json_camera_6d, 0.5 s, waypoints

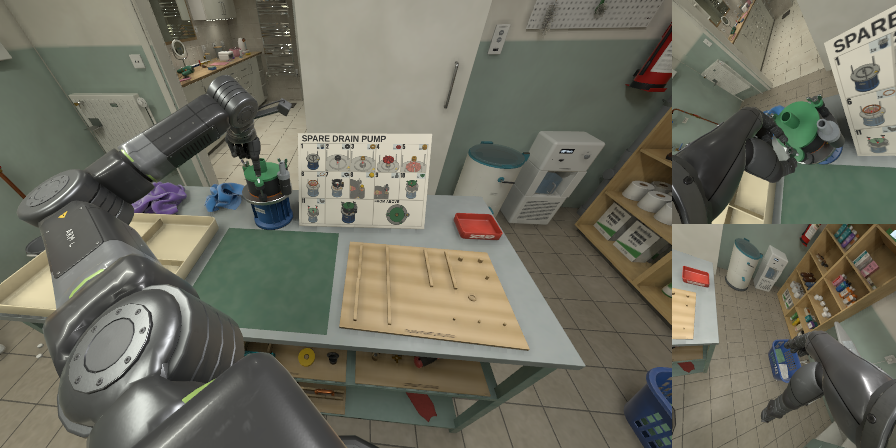R 501 116 25, 2 75 66, 71 -48 52, 96, tips 15 -12 123, 21 106 124, 4 106 125, -13 107 122, -28 104 102. L -220 -156 681, 2 75 66, 38 61 -70, 16, tips 15 -25 124, 15 -67 125, 7 -45 63, -10 -42 56, -22 -42 51. Base. Head 45 40. Camera 561, -2 -75 -66
{"right": {"position": [0.501, 0.116, 0.025], "rotation": [-0.707, -0.457, 0.540, 0.707, -0.476, 0.523], "gripper": 0.096, "thumb": [0.015, -0.012, 0.123], "index": [0.021, 0.106, 0.124], "middle": [0.004, 0.106, 0.125], "ring": [-0.013, 0.107, 0.122], "little": [-0.028, 0.104, 0.102]}, "left": {"position": [-0.220, -0.156, 0.681], "rotation": [0.926, -0.262, 0.270, 0.376, 0.605, -0.702], "gripper": 0.016, "thumb": [0.015, -0.025, 0.124], "index": [0.015, -0.067, 0.125], "middle": [0.007, -0.045, 0.063], "ring": [-0.010, -0.042, 0.056], "little": [-0.022, -0.042, 0.051]}, "base": [0.000, 0.000, 0.000], "head": [0.787, 0.699]}

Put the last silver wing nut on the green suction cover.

{"right": {"position": [0.501, 0.116, 0.025], "rotation": [-0.707, -0.457, 0.540, 0.707, -0.476, 0.523], "gripper": 0.096, "thumb": [0.015, -0.012, 0.123], "index": [0.021, 0.106, 0.124], "middle": [0.004, 0.106, 0.125], "ring": [-0.013, 0.107, 0.122], "little": [-0.028, 0.104, 0.102]}, "left": {"position": [-0.221, -0.152, 0.685], "rotation": [0.927, -0.258, 0.274, 0.376, 0.619, -0.690], "gripper": 0.000, "thumb": [0.016, -0.037, 0.122], "index": [0.017, -0.055, 0.122], "middle": [0.007, -0.045, 0.063], "ring": [-0.010, -0.042, 0.056], "little": [-0.021, -0.042, 0.051]}, "base": [0.000, 0.000, 0.001], "head": [0.786, 0.698]}
